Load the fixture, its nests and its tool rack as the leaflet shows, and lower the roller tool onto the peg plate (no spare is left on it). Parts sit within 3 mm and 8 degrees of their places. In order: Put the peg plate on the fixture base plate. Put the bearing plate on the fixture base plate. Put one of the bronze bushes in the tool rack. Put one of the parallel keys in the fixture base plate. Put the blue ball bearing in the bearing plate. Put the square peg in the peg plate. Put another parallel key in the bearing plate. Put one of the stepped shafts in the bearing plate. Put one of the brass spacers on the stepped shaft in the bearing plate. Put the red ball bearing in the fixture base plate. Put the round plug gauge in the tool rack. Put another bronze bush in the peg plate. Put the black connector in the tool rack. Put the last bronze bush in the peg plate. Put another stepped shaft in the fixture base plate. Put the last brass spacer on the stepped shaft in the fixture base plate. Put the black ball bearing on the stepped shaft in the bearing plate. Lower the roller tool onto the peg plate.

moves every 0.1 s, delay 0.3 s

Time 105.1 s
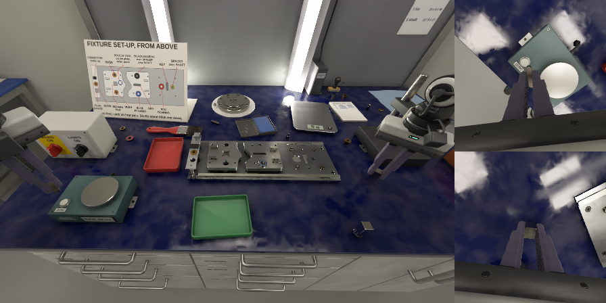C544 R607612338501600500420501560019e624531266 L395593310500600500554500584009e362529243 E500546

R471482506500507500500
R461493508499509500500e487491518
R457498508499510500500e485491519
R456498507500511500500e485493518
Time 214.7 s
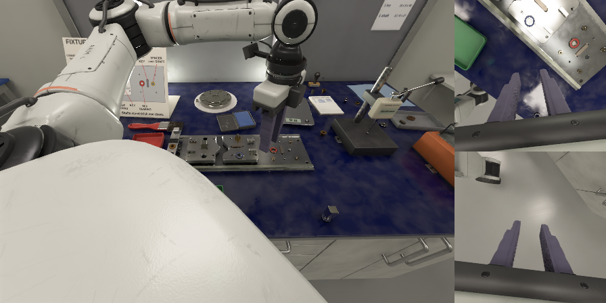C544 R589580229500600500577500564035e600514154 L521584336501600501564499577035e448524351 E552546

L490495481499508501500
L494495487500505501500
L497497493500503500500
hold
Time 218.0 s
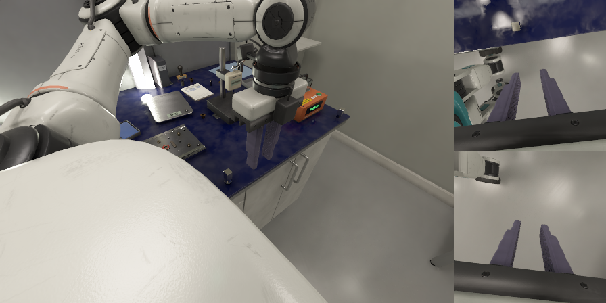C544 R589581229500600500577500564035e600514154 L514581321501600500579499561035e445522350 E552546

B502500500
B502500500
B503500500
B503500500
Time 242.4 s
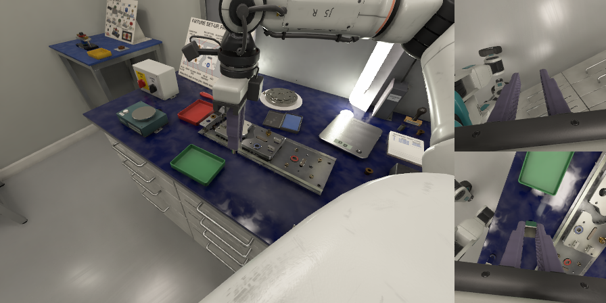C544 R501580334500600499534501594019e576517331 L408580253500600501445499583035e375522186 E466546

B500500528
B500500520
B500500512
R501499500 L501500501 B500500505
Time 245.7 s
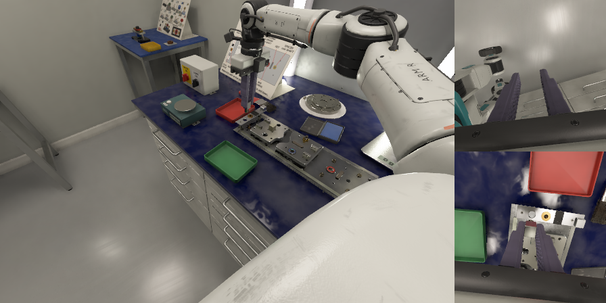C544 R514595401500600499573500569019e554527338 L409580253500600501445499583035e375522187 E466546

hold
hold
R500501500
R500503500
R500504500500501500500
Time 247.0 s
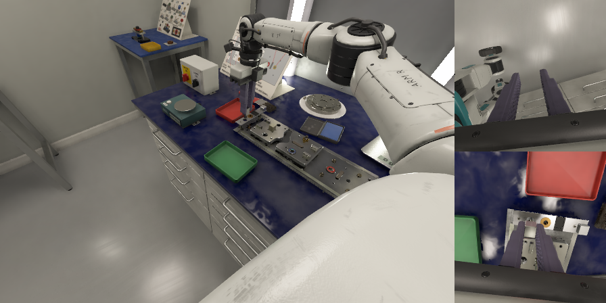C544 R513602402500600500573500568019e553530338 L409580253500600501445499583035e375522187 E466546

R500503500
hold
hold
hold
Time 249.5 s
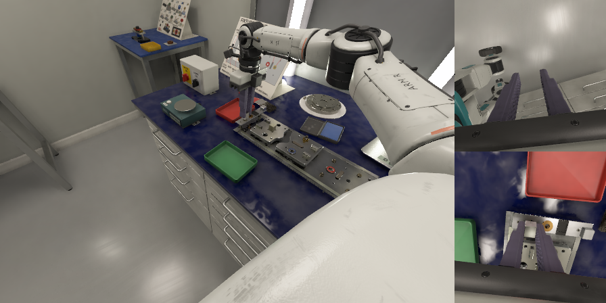C544 R513606402500600500573500568019e553532339 L409580253500600501445499583035e375522187 E466546

hold
R500501501
hold
hold
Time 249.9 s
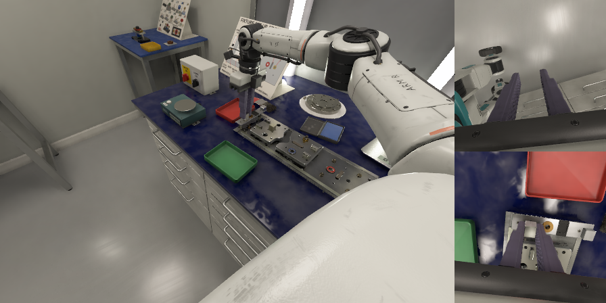C544 R513607402500600500573500568019e553533339 L409580253500600501445499583035e375522187 E466546

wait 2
R501500500
R501501499
hold
R500501499
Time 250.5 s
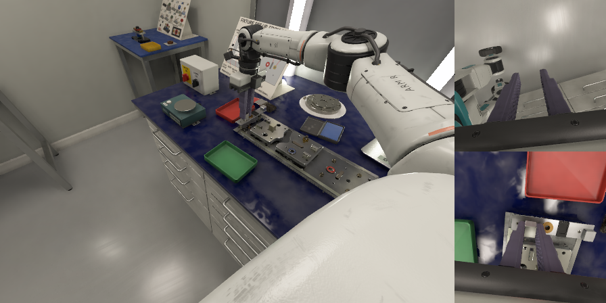C544 R513608402500600500573500568019e552533339 L409580253500600501445499583035e375522187 E466546

R501502500
R501502500
R500501500
R500501500500501500500
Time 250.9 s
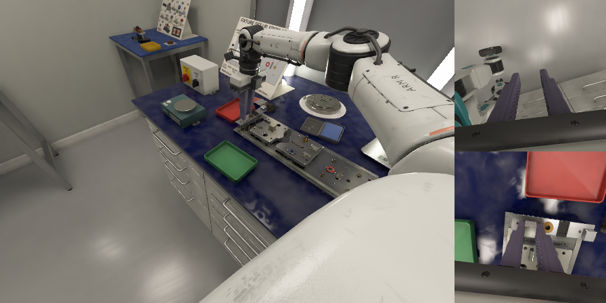C544 R513608402500600500573500568019e553533339 L409580253500600501445499583035e375522187 E466546

hold
R500501499
hold
hold
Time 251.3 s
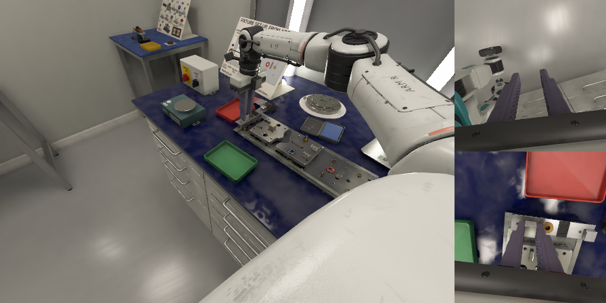C544 R513609402499600500574500568019e553534339 L409580253500600501445499583035e375522187 E466546

R500501500499500500515
hold
hold
hold
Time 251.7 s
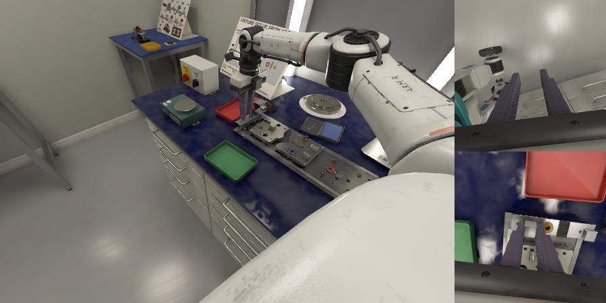C544 R513609402499600500574500567019e553533339 L409580253500600501445499583035e375522187 E466546

hold
hold
R500493500501500500504
R500486500
R500479500
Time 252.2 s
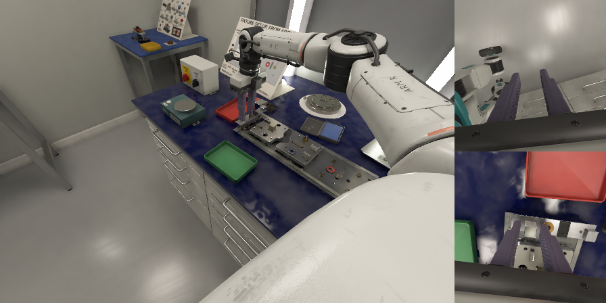C544 R513609402499600499574501567034e552534339 L409580253500600501445499583035e375522187 E466546

R501474500
R509471494499499500500
R520472485499498500500
R530483478500497500500
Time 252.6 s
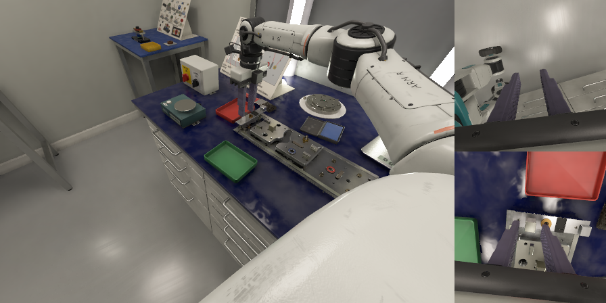C544 R513602402499600500574500567038e553531339 L409580253500600501445499583035e375522187 E466546

R535495475500496500500e550494487
R537501475499496500500
R537501475499497500500
R538500476499497500500
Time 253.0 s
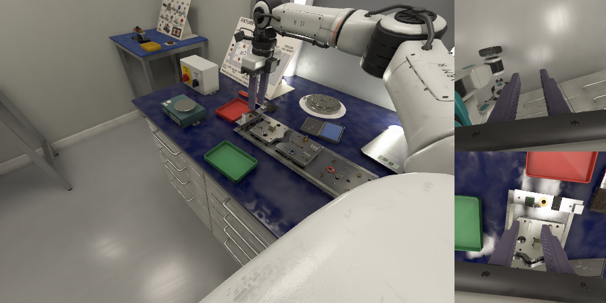C544 R523592395499600501571500570038e566526336 L409580253500600501445499583035e375522187 E466546

R538500476499497500500
R538500476499496500500
R537500476499496500500
R536500477499497500500
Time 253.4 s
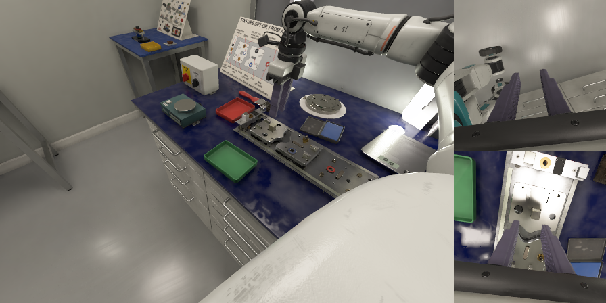C544 R540592385499600501568500574038e587527328 L409580253500600501445499583035e375522187 E466546

R535500478499497499500
R535500478499497499500
R536501478499496500500
R536501476499496500500
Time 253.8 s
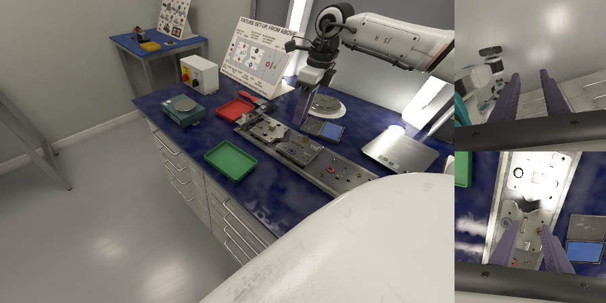C544 R556592375499600500563500577038e603532318 L409580253500600501445499583035e375522187 E466546

R537500475500497499500
R537500474499497499500e517521469
R537500474499497500500
R536500476499496500500e513512469
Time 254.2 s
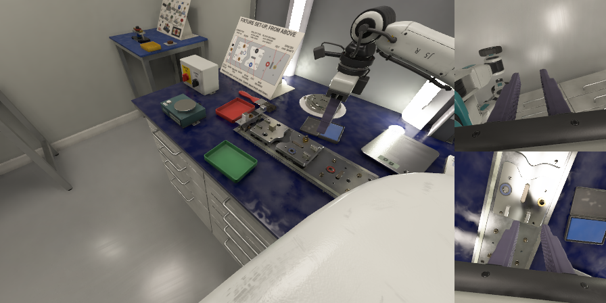C544 R572592364499600500559500581038e613539305 L409580253500600501445499583035e375522187 E466546

R537500478499496500500e512501469
R536500478499497500500e512494467
R535500477500497499500e511489465
R536500476500497499500e509484465
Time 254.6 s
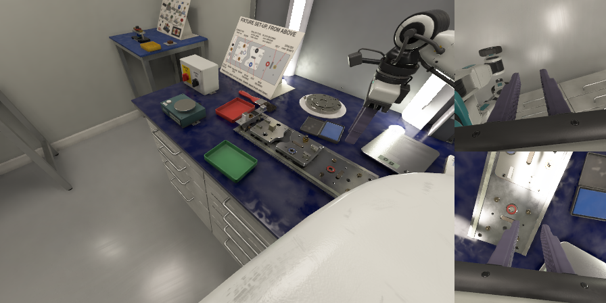C544 R589592354499600500554501584038e621547291 L409580253500600501445499583035e375522187 E466546

R536500476499496500500e508479464
R537501475499496500500e505478464
R537500474500497500500e502486465
R537501474500497500500e500495467
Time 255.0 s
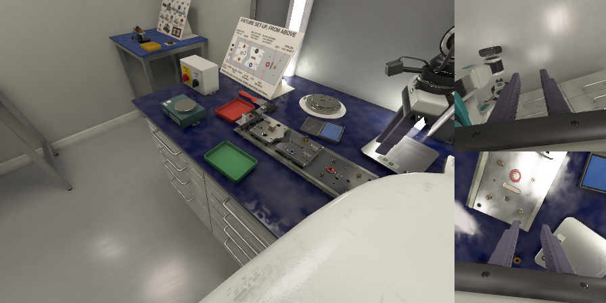C544 R605592344499600500550501587038e626543275 L409580253500600501445499583035e375522187 E466546

R535504475500497499500e499501472
R529507478e499503477
R523510482
R516510487
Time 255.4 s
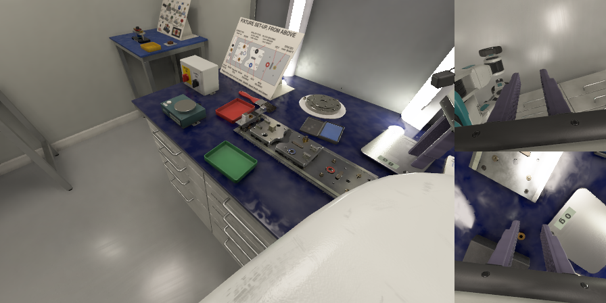C544 R621593332499600500545501589038e627537260 L409580253500600500445499583035e375522187 E466546

R510507491
R505504495
R501501499500500500500
R500500500
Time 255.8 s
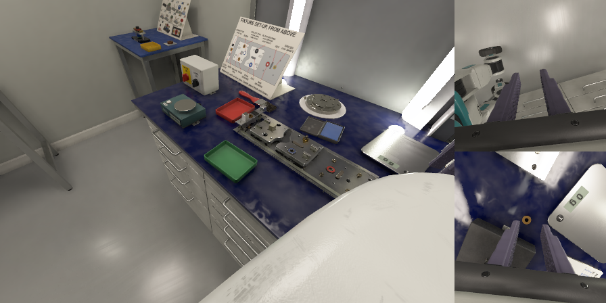C544 R630597325499600500545500590038e626538251 L409580253500600501445499583035e375522187 E466546

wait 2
R500502500500502500500
R501505500500504500500
R502509499500507500500
R502512497500509500500
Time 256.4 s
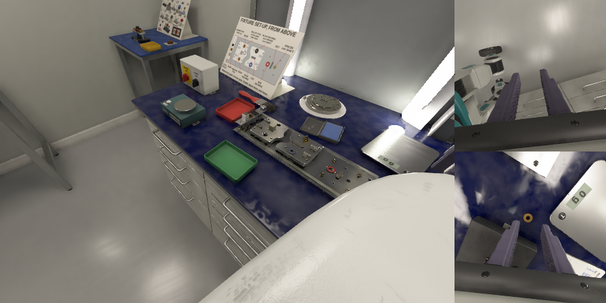C544 R631597324499600500544500590038e626538250 L409580253500600501445499583035e375522187 E466546

R500515497500511500500
R499518497500513500500e499508496
R499519498500513500500
R500519500500510500500
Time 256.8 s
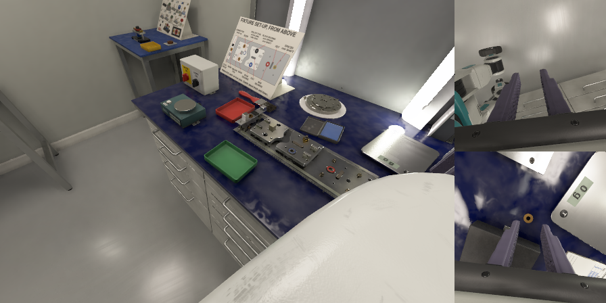C544 R632601324499600500553501585038e626538249 L409580253500600501445499583035e375522187 E466546

R500519500500506500500
R500519500500503500500
R501517500
R500514501e500507502
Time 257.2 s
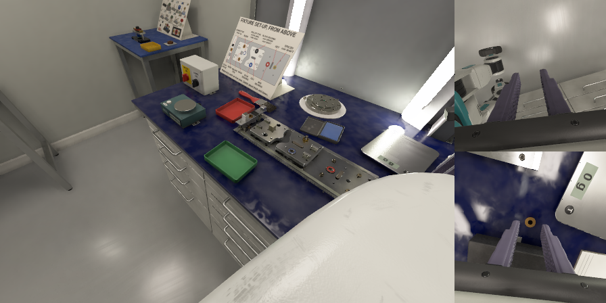C544 R632609323499600500568501574038e626541248 L409580253500600501445499583035e375522187 E466546

R500511501
R501508501
R501505500
R500502500
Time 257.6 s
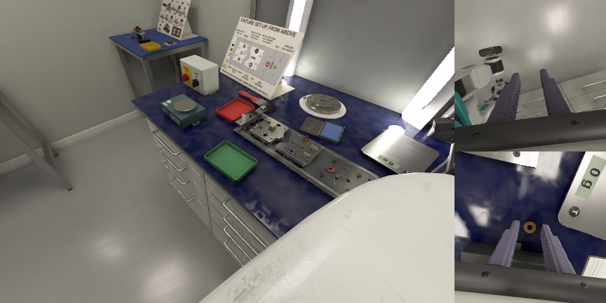C544 R632617323499600499570501572038e626543249 L409580253500600501445499583035e375522187 E466546

hold
hold
hold
R499500499
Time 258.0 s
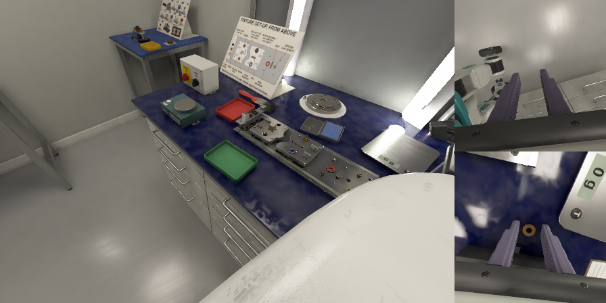C544 R632619323499600500570501572038e626544249 L409580253500600501445499583035e375522187 E466546

R499500498
hold
hold
hold
hold
